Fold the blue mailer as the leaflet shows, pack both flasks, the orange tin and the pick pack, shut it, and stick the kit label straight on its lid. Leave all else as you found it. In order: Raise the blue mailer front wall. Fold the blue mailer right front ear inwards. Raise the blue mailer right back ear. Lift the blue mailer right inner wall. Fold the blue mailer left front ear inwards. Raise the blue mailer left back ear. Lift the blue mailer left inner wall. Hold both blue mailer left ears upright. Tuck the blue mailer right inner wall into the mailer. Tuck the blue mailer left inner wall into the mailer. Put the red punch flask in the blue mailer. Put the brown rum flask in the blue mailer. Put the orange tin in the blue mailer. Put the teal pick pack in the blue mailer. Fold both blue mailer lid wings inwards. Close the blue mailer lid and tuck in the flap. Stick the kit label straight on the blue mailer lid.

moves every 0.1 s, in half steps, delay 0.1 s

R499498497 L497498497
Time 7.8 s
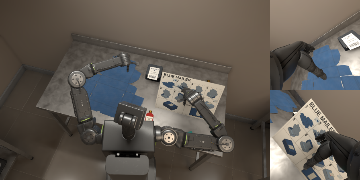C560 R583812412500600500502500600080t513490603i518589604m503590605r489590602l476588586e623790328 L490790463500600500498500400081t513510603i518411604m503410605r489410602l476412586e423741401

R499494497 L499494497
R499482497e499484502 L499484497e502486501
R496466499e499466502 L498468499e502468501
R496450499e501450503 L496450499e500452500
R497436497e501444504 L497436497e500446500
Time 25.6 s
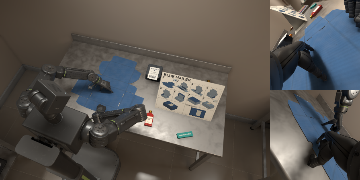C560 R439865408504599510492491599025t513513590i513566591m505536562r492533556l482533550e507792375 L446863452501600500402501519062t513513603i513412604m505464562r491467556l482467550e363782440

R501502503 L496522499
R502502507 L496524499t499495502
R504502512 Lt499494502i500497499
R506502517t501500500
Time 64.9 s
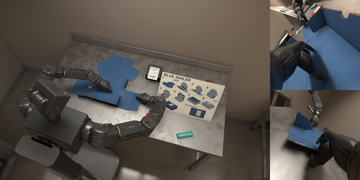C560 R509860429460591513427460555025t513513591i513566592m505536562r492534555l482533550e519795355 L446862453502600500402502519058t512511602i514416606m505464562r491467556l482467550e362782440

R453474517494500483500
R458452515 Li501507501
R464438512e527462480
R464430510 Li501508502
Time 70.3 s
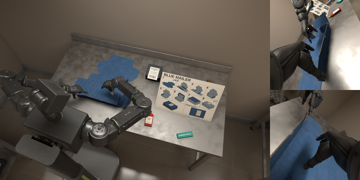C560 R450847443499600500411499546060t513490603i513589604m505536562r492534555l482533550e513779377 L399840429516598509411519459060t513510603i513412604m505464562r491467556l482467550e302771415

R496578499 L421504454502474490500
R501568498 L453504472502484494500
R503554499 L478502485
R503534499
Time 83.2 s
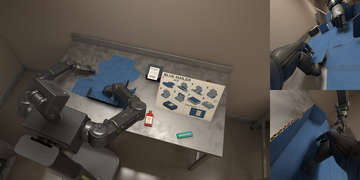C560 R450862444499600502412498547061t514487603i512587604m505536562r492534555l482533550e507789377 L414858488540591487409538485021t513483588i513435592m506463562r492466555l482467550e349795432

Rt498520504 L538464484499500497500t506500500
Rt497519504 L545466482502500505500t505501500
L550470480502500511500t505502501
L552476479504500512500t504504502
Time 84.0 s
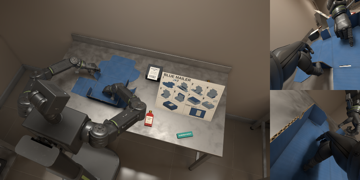C560 R450862444499600501412498547061t513488603i513587604m505536562r492534555l482533550e507789377 L428847483535593488407533486026t517487591i513435592m506463562r492466555l482467550e346791434

L546506485501500504500t499503501
Rt496517503 L546516485503500510500t498501500
L543526486505500515500
L545534487506498517500e541490511
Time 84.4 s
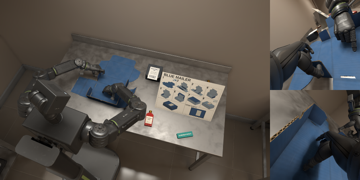C560 R450862444499600501412499547062t513487602i513587604m505536562r492534555l482533550e507789377 L436849480531595489405529486028t515489591i513435592m506463562r492466555l482467550e351791435

Rt496517503 L543538488508498520500t499499499
Rt495516503 L541542487506500517500t499498499
Rt495515503 L534542489506500517500t500498499
Rt495514503 L526542493505500515500
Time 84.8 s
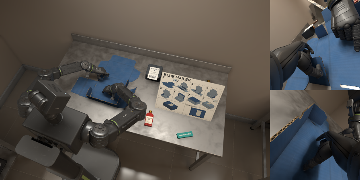C560 R450862444499600501412499548062t513487602i513587604m505536562r492534555l482533550e507789378 L442856478521598493403520487027t515488590i513435592m506463562r492466555l482467550e359790436

L519542494505500515500t501499500
L514538497504500512500
Rt494514503 Lt501500500
Lt501500500
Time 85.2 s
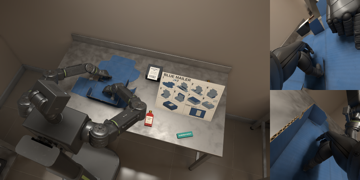C560 R450862444499600501412498548062t513487602i513587604m505536562r492534555l482533550e507789377 L445862477513599495402513487026t515487590i513435592m506463562r492466555l482467550e365791436

L499504502
hold
hold
L497496501501500498500
L495478502498500493500
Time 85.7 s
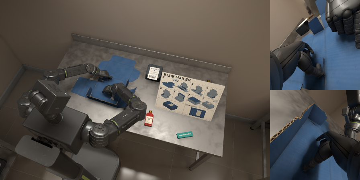C560 R450862444499600501412498548062t513487602i513587604m505536562r492534555l482533550e507789377 L445862477513599496402512487026t516487590i513435592m506463562r492466555l482467550e365791436

L485458505496500488500
L473442509493500485500
Rt494514503 L460440515495500485500
L448444519t498500500e440476508
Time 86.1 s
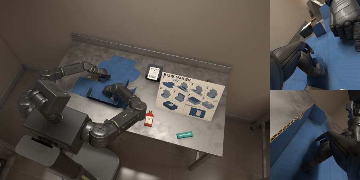C560 R450862444499600501412498548062t513487602i513587604m505536562r492534555l482533550e507789377 L442854478520598493403519487026t516487590i513435592m506463562r492466555l482467550e357789437

L444448520t497500500e442470508
L447448517499500502500e449462511
L444452507501502504500e446462508
L424468493502508507500
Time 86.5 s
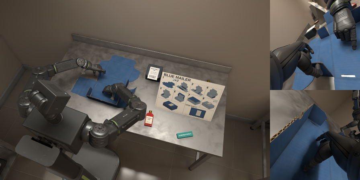C560 R450862444499600501412498548062t513487602i513587604m505536562r492534555l482533550e507789377 L432845481521598494403520487026t513487590i513435592m506463562r492466555l482467550e347783438

Rt493514503 L399488480504512508500
L379506469504516508500
L372514466504516508500
L373518464504516508500
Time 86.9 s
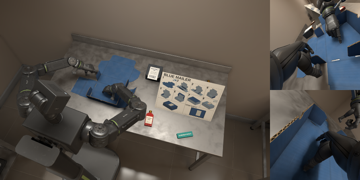C560 R450862444499600501412498548062t512487602i513587604m505536562r492534555l482533550e507789377 L414844476516599495401516495026t513487590i513435592m506463562r492466555l482467550e331780434

L373520464504516508500e416484463
L374522465504518508500
L382534468504516508500
L405562474502512507500
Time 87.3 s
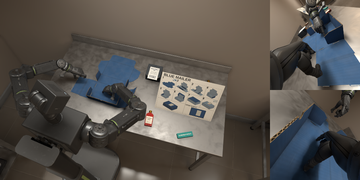C560 R450862444499600501412498548062t512487602i513587604m505536562r492534555l482533550e507789377 L392847470512599497401512504026t513487590i513435592m506463562r492466555l482467550e317777427

L434586482501508504500
L464592493
L484578498
L496554501
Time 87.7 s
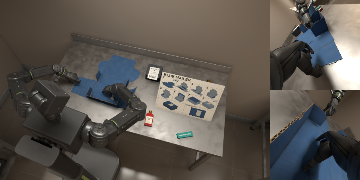C560 R450862444499600502412498548062t512487602i512587604m505536562r492534555l482533550e507789377 L384861468510599497401510508026t513487590i513435592m506463562r492466555l482467550e317783424

L502534501
Ri505488503 L509518499
L514508497
L517504495
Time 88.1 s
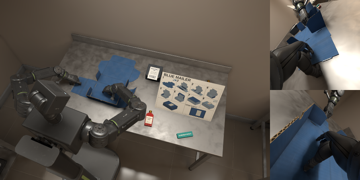C560 R450862444499600502412498548062t512487602i513587604m505536562r492534555l482533550e507789377 L385865467510599497401510508026t513487590i513435592m506463562r492466555l482467550e319786424

L519502494t501500500e507496509
L519502494
L517502494
hold
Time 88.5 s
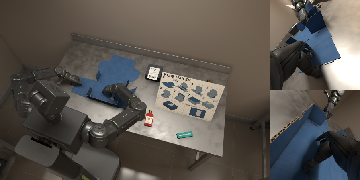C560 R450862444498600502412498548062t512487602i513586605m505536562r492534555l482533550e507789377 L386865467509600497401510508028t512490591i513435592m506463562r492466555l482467550e319785425

L514504497
Lt503496500
Lt503495499
Rt495515503 Lt503494499
hold
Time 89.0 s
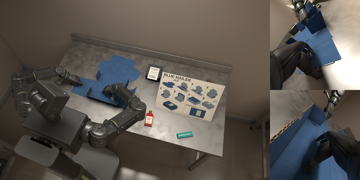C560 R450862444498600502412498548062t512487602i513586605m505536562r492534555l482533550e507789377 L387865467509600497401509508029t512491591i513435592m506463562r492466555l482467550e320785426

Lt503493498
Lt504492498
Rt495514503 Lt504492498
L515504499497502497500t504491498
L518502504496506494500t504491497
L521500508494506487500
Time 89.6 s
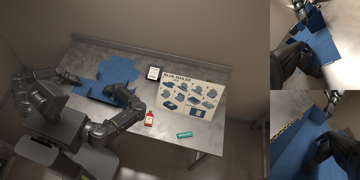C560 R450862444498600502412498548062t512487602i513586605m505536562r492534555l482533550e507789377 L387865467510599497401510509028t514490591i513435592m506463562r492466555l482467550e320785426

Rt496514503 L519496507492504480500t502490497
L516494502490502475500t500490496
L515492501491500473500
L515490499491500473500t498489495
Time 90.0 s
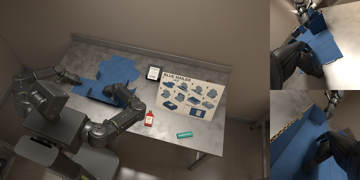C560 R450862444498600502412498548061t512487602i513586605m505536562r492534555l482533550e507789377 L387864468519598492403520511029t518490592i513435592m506463562r492466555l482467550e321788425

Rt496513503 L517486500492500476500
Rt497512503i505491502 L516482497492500476500t498490494
L516478497491498473500t498491494
Rt499511503 L518472496490498475500
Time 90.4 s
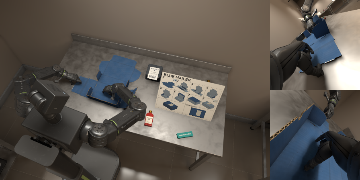C560 R450862444498600502412497548058t510488603i513583605m505536562r492534555l482533550e508789377 L387861468532594488406534510026t516487591i513435592m506463562r492466555l482467550e322791424

L525468494492498480500
Rt500511503 L532464493497500490500
L540464489500500500500t498497498
Rt501510503 L545468487502500507500
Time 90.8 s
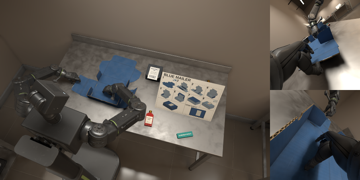C560 R450862444498600503412497548058t510489603i513582605m505536562r492534555l482533550e508789377 L389855468541590485410542508020t517482587i513435592m506463562r492466555l482467550e320790423

L547474487503500510500t497500500
Rt502510503i506493502 L539484491505500510500t497502501
L530490494t498504502
Rt502509502 L511492500t499504502
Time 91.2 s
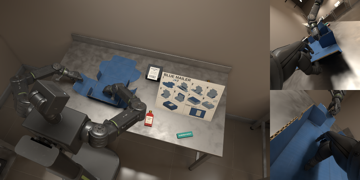C560 R450862444498600502412497548057t511490603i513584605m505536562r492534555l482533550e507789377 L396850466535593487407537509021t514482588i513435592m506463562r492466555l482467550e319787424

Rt502509502 L496498501t500503501
L485508505499500497500t501503501
R499528491 L478518509498500495500
Rt503510503i504492502 L472524511495500490500t502502500
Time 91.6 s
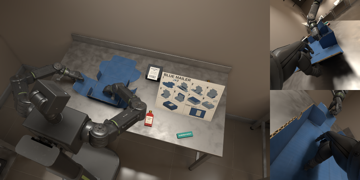C560 R450862445498600502412498548058t511489603i514583605m505536562r492534555l482533550e507789377 L395850466536593487407537509025t514486590i513435592m506463562r492466555l482467550e319787423

Rt503509503 L471530511494500487500
Rt503509502 L465526513494500487500
Rt503508502 L460516515497500490500t501500500e510524491
L464496512499500497500e495510490
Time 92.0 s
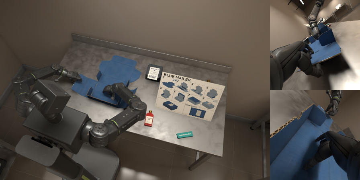C560 R450862445498600502412497547058t512489603i514583606m505536562r492534555l482533550e507789377 L390855468542589484410544508026t516487590i513435592m506463562r492466555l482467550e321792422

R497528490i504493501 L478476507504500508500t498500501
Ri503493501 L497452503508500520500
Rt503508502i503494501 L512430502512500530500
L533428508517500534500t499499500
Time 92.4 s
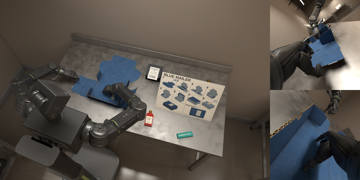C560 R450862445498600502412497547058t512489603i513583605m505536562r492534555l482533550e507789377 L386850469537592487408538509026t514488591i513435592m506463562r492466555l482467550e316787422

Rt504508502i504493502 L561444520521500531500
Rt504507502i504492502 L588466532525500524500
L605484540525500520500
L609494544526500516500e580496550
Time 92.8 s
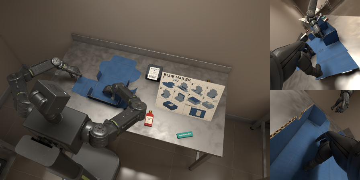C560 R450862445498600502412497547058t512489603i513583605m505536562r492534555l482533550e507789377 L396841473520598498403520513026t514487591i513435592m506463562r492466555l482467550e321783427

L611500545527502514500
Rt505506502 L613500546527502514500
L613502546529502515500
Rt505506501 L604508542527500514500
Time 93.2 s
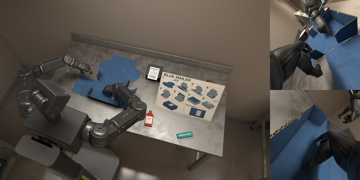C560 R450862445498600502412497547058t512489603i513583605m505536562r492534555l482533550e507789377 L415841482511599513402509516025t514487591i513435592m506463562r492466555l482467550e337782436

Rt505505501 L588522534524500511500
Ri503493502 L561538525516500508500
Ri503492502 L533552514
L512556507
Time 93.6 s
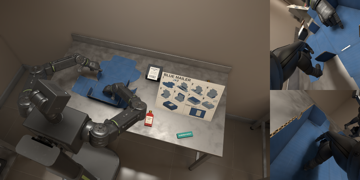C560 R450862445498600502412498547058t512489603i513583605m505536562r492534555l482533550e507789377 L429845488504597524401500517025t514487591i513435592m506463562r492466555l482467550e350784438

L502552501
L500538500
hold
Rt506504501i503492502
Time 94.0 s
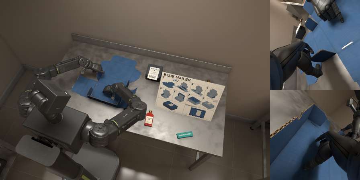C560 R450862444499600502412498547058t512489603i513583605m505536562r492534555l482533550e507789377 L430851489504597526401500516025t514487591i513435592m506464558r492466555l482467550e353787437

Lm499501505
Ri503493501 Lm499500507
hold
Lm500499508
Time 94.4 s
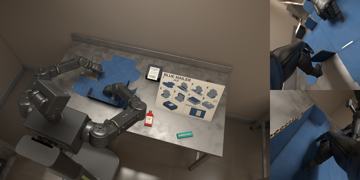C560 R450862444499600502412498547058t512489603i513584605m505536562r492534555l482533550e507789377 L430851489504597526401500516025t513487591i513435592m505464557r492466555l482467550e353787437

Rt507504500 Lm500498509
Ri503492502
Rt508504500 Lm500498510
Rt507504501 Lm501499509
